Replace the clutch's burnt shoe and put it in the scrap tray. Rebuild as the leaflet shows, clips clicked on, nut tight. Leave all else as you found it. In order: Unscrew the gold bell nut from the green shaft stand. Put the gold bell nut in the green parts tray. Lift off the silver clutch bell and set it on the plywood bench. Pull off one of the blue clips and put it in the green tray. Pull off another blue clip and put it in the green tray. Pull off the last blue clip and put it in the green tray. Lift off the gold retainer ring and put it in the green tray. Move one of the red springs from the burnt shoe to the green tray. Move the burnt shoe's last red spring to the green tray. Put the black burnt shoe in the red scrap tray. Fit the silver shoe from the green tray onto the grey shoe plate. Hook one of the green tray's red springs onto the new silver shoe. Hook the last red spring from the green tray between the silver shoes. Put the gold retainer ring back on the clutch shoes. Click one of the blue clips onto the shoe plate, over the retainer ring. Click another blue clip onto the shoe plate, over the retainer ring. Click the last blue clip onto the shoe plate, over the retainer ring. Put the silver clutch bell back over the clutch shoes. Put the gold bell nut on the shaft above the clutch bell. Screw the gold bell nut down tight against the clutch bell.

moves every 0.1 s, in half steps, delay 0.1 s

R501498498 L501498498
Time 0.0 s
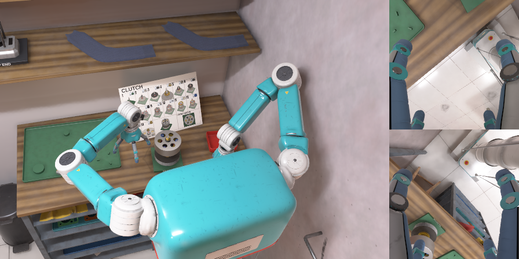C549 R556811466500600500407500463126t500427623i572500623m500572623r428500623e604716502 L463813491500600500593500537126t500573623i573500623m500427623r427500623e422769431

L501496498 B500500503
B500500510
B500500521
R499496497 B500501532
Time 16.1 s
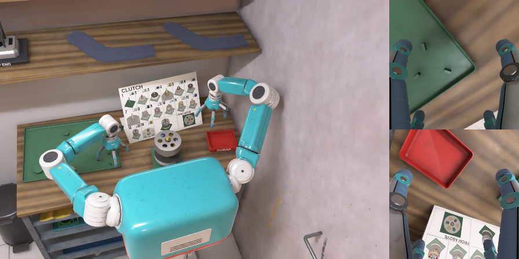C549 R554842570499600499400499497126t500427623i572500623m500572623r428500623e595757520 L434868522500600500594500534126t500573623i573500623m500427623r427500623e389816465

hold
hold
hold
hold
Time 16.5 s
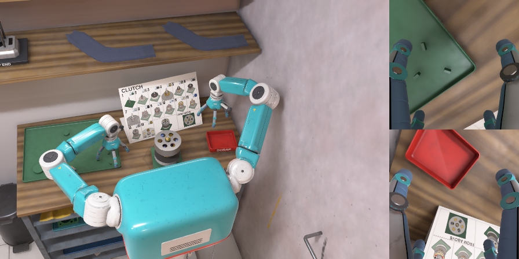C549 R555843571500600500400500497126t500427623i572500623m500572623r428500623e595757520 L434868522500600500594500534126t500573623i573500623m500427623r427500623e389816465

R499496497
R499494494
hold
hold
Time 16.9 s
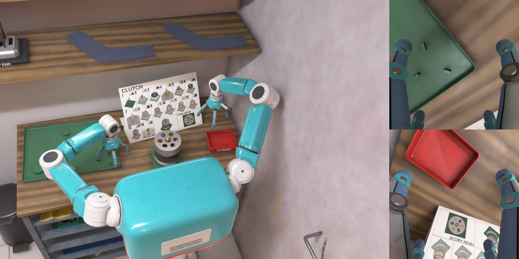C549 R555843571500600500400500497126t500427623i572500623m500572623r428500623e595757520 L434868522500600500594500534126t500573623i573500623m500427623r427500623e389816465

hold
L516480501500520500500t500494500i494500500m500506500r506500500
R501496498 L534462503500542500500t500488500i488500500m500512500r512500500
L548444507500560500500t500488500i488500500m500512500r512500500
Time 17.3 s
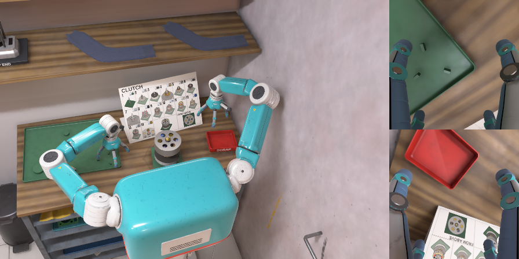C549 R555843571500600500400500497126t500427623i572500623m500572623r428500623e595757520 L435867522500600500596500529126t500571623i571500623m500429623r429500623e389816466

L557436508500572500500t500491500i489500500m500511500r511500500
L559432507500578500500t500494500i489500500m500511500r511500500
L562434507500578500500t500495500i489500500m500511500r511500500
L564434508500578500500t500495500i489500500m500511500r511500500
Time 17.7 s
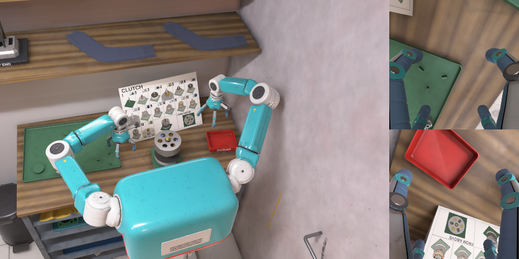C549 R555842571500600500400500497126t500427623i572500623m500572623r428500623e595757519 L447855524500600500598500478102t500558624i557500624m500443624r443500624e396809473

L566436509500578500500t500494500i489500500m500511500r511500500
L570444510500578500500t500493500i489500500m500511500r511500500
L577454509500578500500t500492500i488500500m500512500r512500500e562464533
Re498500499 L582466513500578500500t500491500i488500500m500512500r512500500e567460529
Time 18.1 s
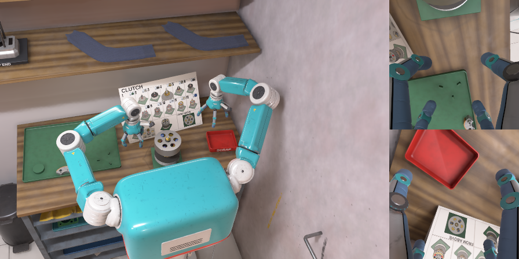C549 R555842571500600500400500497126t500427623i572500623m500572623r428500623e595757519 L461842526500600500569500428082t500551624i544500624m500456624r456500624e407801480

L585474512500578500500t500491500i488500500m500512500r512500500e571468527
L588478511501580498500t500490500i488500500m500512500r512500500
L586490510500578500500t500488500i494500500m500506500r506500500
L585488512500576500500t500487500i494500500m500506500r506500500
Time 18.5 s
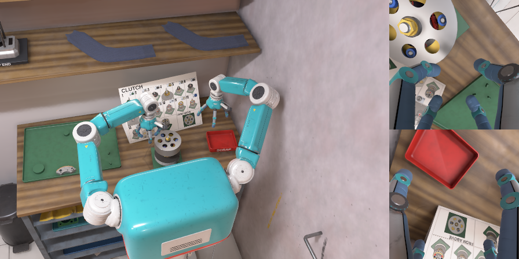C549 R555842571500600500400500497126t500427623i572500623m500572623r428500623e595757519 L479836529500600500517500401057t500540624i531500624m500469624r469500624e422794486

L581490512500572500500t500492499i497500499m500503499r503500499
L567490507501560498500t500491497i484500495m500516495r516500495
L549492505501544498500t500496500i499500500m500501500r501500500
L525494502500522500500t500493498i491500497m500509497r509500497
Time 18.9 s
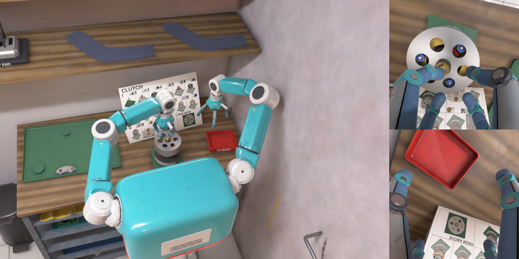C549 R555842571500600500400500497126t500427623i572500623m500572623r428500623e595757519 L497834531500600499465499406038t500528623i523500623m500477623r477500623e439792489

L507496500t500486495i485500492m500515492r515500492
Lt500500501i505500501m500495501r495500501
L499496497503500499500
hold
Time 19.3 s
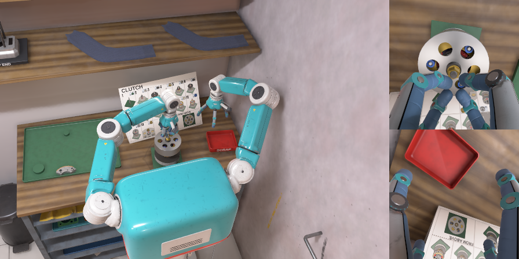C549 R555843571500600500400500497126t500427623i572500623m500572623r428500623e595757519 L500834532500600499456499410015t500517620i512500618m500488618r488500618e443792489

L500496500500500500500
hold
Lt500501500
hold
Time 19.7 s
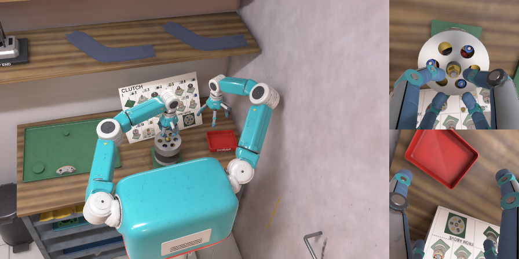C549 R555843571500600500400500497126t500427623i572500623m500572623r428500623e595757519 L500834532500600500456500410035t500524623i524500623m500476623r476500623e443792489

hold
L500494496
L500492496
hold
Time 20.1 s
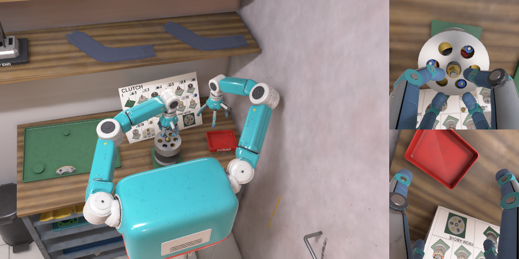C549 R555843571500600500400500497126t500427623i572500623m500572623r428500623e595757519 L500834532500600500456500410036t500525623i525500623m500475623r475500623e443791489

hold
hold
L502514501500516500500t500498500i498500500m500502500r502500500
L502530501500528500500t500492498i490500497m500510497r510500497
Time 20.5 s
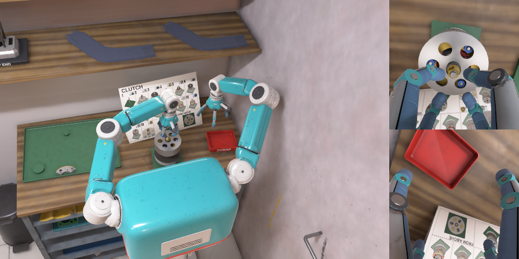C549 R555843571500600500400500497126t500427623i572500623m500572623r428500623e595757519 L500834532500600500456500410036t500525623i525500623m500475623r475500623e443791489

L502534501500522500500t500497499i497500499m500503499r503500499
L501528498t500492497i489500496m500511496r511500496
L501522498t500503501i503500502m500497502r497500502
L501516498i504500502m500496502r496500502
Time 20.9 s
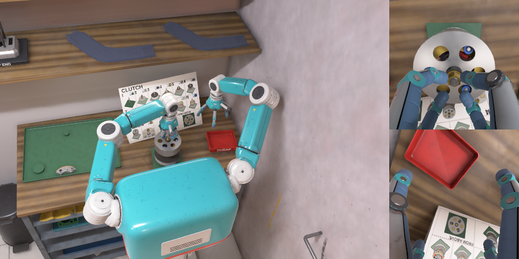C549 R555843571500600500400500497126t500427623i572500623m500572623r428500623e595757519 L500841532500600500443500417025t500520622i519500621m500481621r481500621e443795489

R501496498 L501508498
hold
hold
Lt500496500i496500500m500504500r504500500
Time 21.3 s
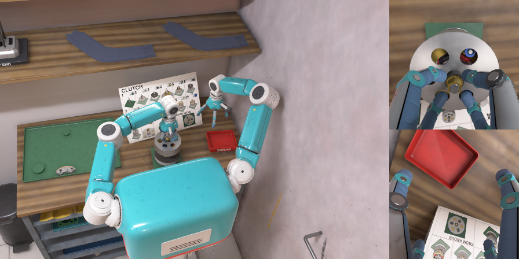C549 R555843571500600500400500497126t500427623i572500623m500572623r428500623e595757519 L500843533500600500444500417031t500523623i522500623m500478623r478500623e442797489

Lt500495500
Lt500495500i495500500m500505500r505500500
Lt500495500i495500500m500505500r505500500
Lt500495500i495500500m500505500r505500500
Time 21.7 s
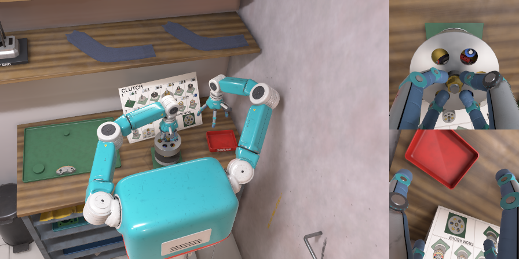C549 R555842571500600500400500497126t500427623i572500623m500572623r428500623e595757519 L500843532500600500444500417024t500518623i519500623m500481623r481500623e442797489

Lt500495500i495500500m500505500r505500500
Lt500499500i495500500m500505500r505500500
Li497500500m500505500r503500500
Lt500492496i490500495m500509495r509500495
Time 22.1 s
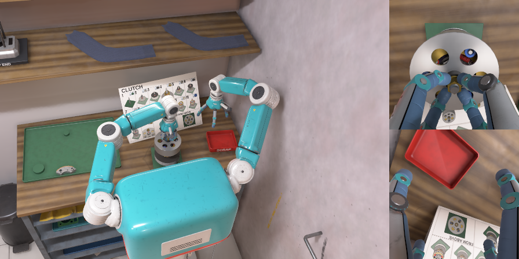C549 R555842571500600500400500497126t500427623i572500623m500572623r428500623e595757519 L500843532500600500444500417016t500515624i515500624m500486624r485500624e442797489

Lt500479488i474500482m500525482r526500482
Lt500470478i462500465m500537466r538500466
Lt500469475i460500461m500539462r539500462
Li461500462
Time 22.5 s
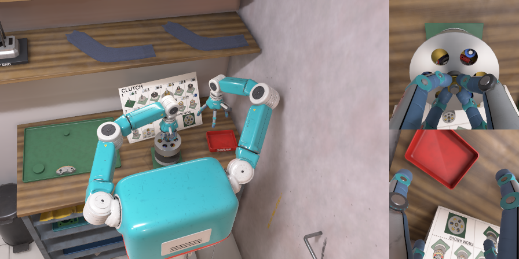C549 R555843571500600500400500497126t500427623i572500623m500572623r428500623e595757519 L500844532500600500444500417011t500513623i513500623m500488622r488500622e442797489

hold
hold
hold
hold
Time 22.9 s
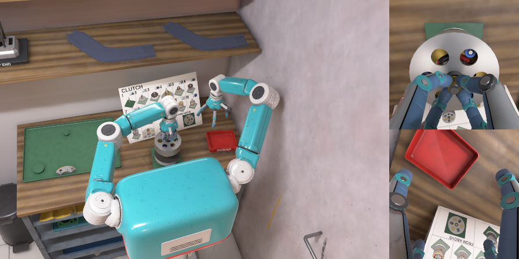C549 R555842571500600500400500497126t500427623i572500623m500572623r428500623e595757519 L500844532500600500444500417011t500513622i512500622m500488622r488500622e442797489

hold
L501494498500492500500
L501494498500450500500
L501494498500406500500
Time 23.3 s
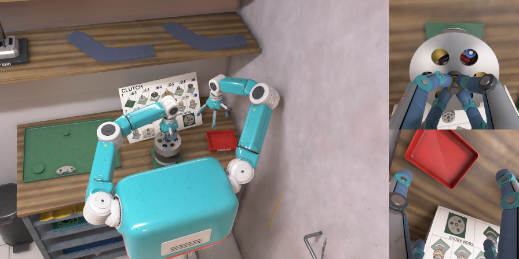C549 R555842571500600500400500497126t500427623i572500623m500572623r428500623e595757519 L500844532500600500446500416011t500512622i512500622m500488622r487500622e442797489

L501494498500386500500
L501494498500382500500
L501494498500380500500e498504499
L501494498500380500500
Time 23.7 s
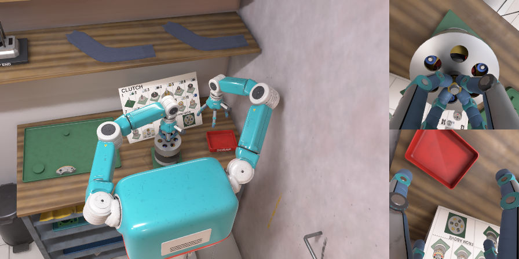C549 R555842571500600500400500497126t500427623i572500623m500572623r428500623e595757519 L500844532500600500520500402011t500512622i512500622m500488622r487500622e442796489

L501494498500380500500
L501494498502380501500
L501494498502380501500
L501494498501382498500
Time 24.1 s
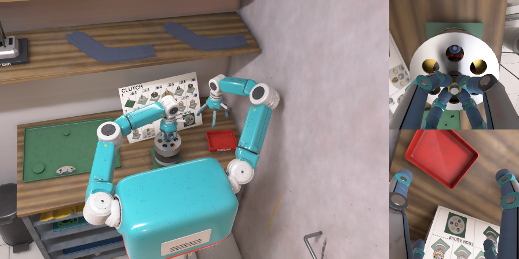C549 R555842571500600500400500497126t500427623i572500623m500572623r428500623e595757519 L500843532500600500589500454011t500512622i512500622m500488622r487500622e442796489

L501494498501382498500e496506500
L501494498500380500500
L503494499500380500500
L503494499502382501500
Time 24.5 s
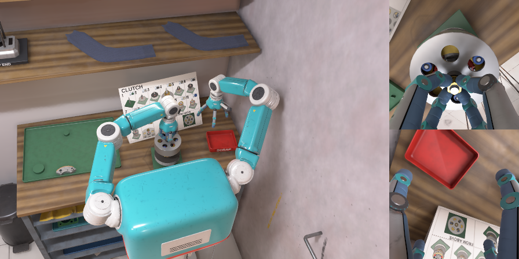C549 R555843571500600500400500497126t500427623i572500623m500572623r428500623e595757519 L500843532500600499592500540011t500512622i512500622m500488622r487500622e442797489

L501494498503380499500
L503494499502380501500
L503494499500380500500
L502494501502380501500e501506498
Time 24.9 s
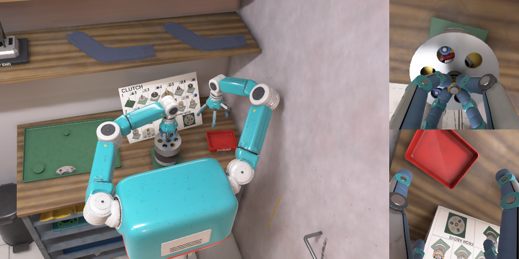C549 R555842571500600500400500497126t500427623i572500623m500572623r428500623e595757519 L500843532500600500527500596011t500512622i512500622m500488622r487500622e442796489

L500494500502382501500
L500494500502380501500
L500494500502380501500
L500494500502382501500
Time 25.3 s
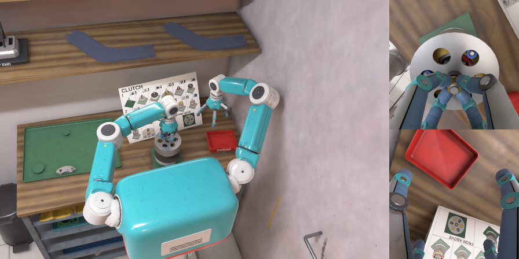C549 R555842571500600500400500497126t500427623i572500623m500572623r428500623e595757519 L500843532500600500442500581011t500512622i512500622m500488622r488500622e442797489

L500494500502380501500
L500494500500388500500t500471477m500539462r539500462
L500494500500430500500
hold
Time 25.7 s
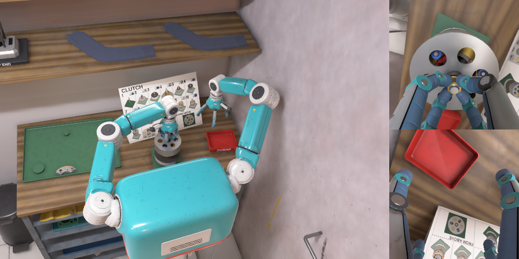C549 R555843571500600500400500497126t500427623i572500623m500572623r428500623e595757519 L500843532500600500400500508011t500512622i512500622m500488622r488500622e442796489

L500494500502496501500
hold
hold
L500494500500504500500t500477484i468500474m500532473r533500473
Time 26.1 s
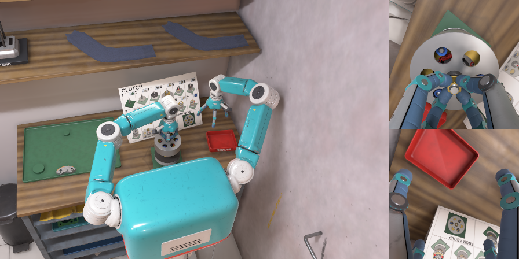C549 R555842571500600500400500497126t500427623i572500623m500572623r428500623e595757519 L500843532500600500400500496011t500512622i512500622m500488622r488500622e442796489

L500494500500508500500t500491495i487500493m500513493r513500493
L500494500500518500500t500501500i501500500m500499500r499500500
L500494500500530500500t500502500i502500500m500498500r498500500
L501496498502552501500t500503500i503500500m500497500r497500500
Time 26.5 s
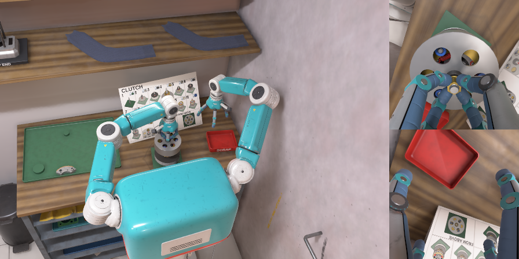C549 R555842571500600500400500497126t500427623i572500623m500572623r428500623e595757519 L500843532500600500400501503013t500514623i514500623m500487623r487500623e442796489

L501496498502572501500t500503499i503500499m500497499r496500499
L501496498499594502500t500504500i505500500m500495500r495500500
L499498497499608502500i504500500m500495500
L499498497500616500500m500497501r497500501
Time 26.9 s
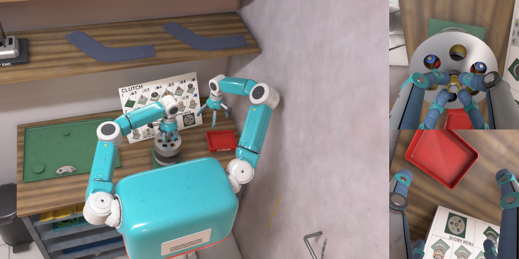C549 R555842571500600500400500497126t500427623i572500623m500572623r428500623e595757519 L500843533500600500414500552021t500518622i517500622m500483622r483500622e442796489

L499498497500616500500
L501496498500616500500
L501496498500616500500
L501496498500618500500
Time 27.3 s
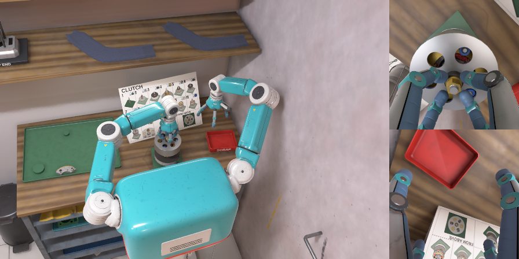C549 R555843571500600500400500497126t500427623i572500623m500572623r428500623e595757519 L500843532500600500484500599026t500520623i520500623m500480623r481500623e442796489

L499496497500618500500e502510501
Re500500500 L501496498500616500500
L501498498500616500500e502500501
L501498498500616500500
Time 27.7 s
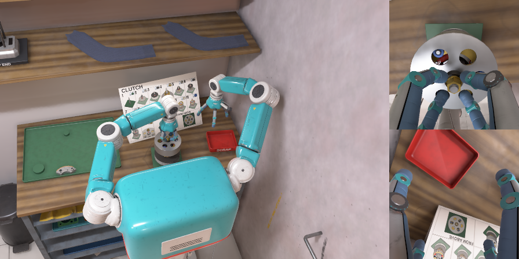C549 R555842571500600500400500497126t500427623i572500623m500572623r428500623e595756520 L500843532500600500565500576026t500520623i520500623m500480623r480500623e442797489

L501492498500616500500
L500498496500616500500
L501496498500618500500
L500496500500616500500
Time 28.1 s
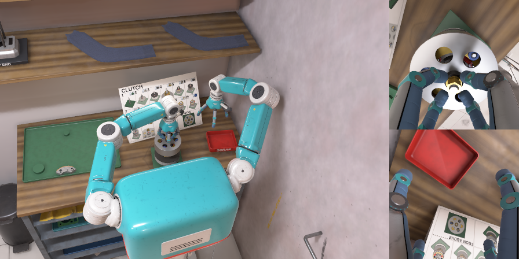C549 R555842571500600500400500497126t500427623i572500623m500572623r428500623e595756520 L500843532500600500600500498026t500520623i520500623m500480623r480500623e442796489

L501496498500616500500
L499496497500618500500
L499496497499618502500
L501496498499616502500e504508500
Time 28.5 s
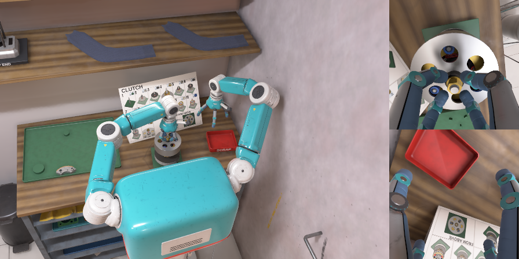C549 R555842571500600500400500497126t500427623i572500623m500572623r428500623e595756520 L500843532500600500563500422026t500520623i520500623m500480623r480500623e442796489

L501496498500616500500
L501498498498618499500
L501496498500610500500
L501496498500568500500
